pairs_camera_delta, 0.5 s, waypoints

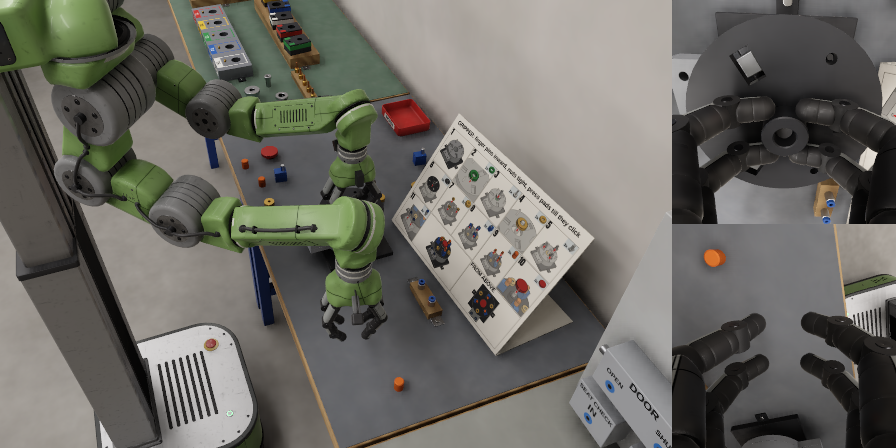R 30 182 1085, 1 72 70, -100 7 -5, 26, tips 18 -21 147, 18 21 147, -18 21 147, -18 -21 147. L 34 -32 1334, 0 72 70, 94 -25 25, 13, tips 18 15 130, 18 -14 131, -18 -11 130, -18 11 130. Base. Camera 1012, -1 -72 -70

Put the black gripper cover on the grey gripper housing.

R: position x=+0 y=-1 z=+0 grip=+1 thumb thumb_x=+0 thumb_y=+0 thumb_z=+0 index index_x=+0 index_y=+0 index_z=+0 middle middle_x=+0 middle_y=+0 middle_z=+0 ring ring_x=+0 ring_y=+0 ring_z=+0 | L: position x=+1 y=+3 z=+4 rotation rx=+0.0 ry=+0.5 rz=+0.2 grip=-13 thumb thumb_x=+0 thumb_y=-8 thumb_z=-5 index index_x=+0 index_y=+15 index_z=-11 middle middle_x=+0 middle_y=+9 middle_z=-4 ring ring_x=+0 ring_y=-11 ring_z=-7 | base forward=-1 left=+0 turn_left=+0.0
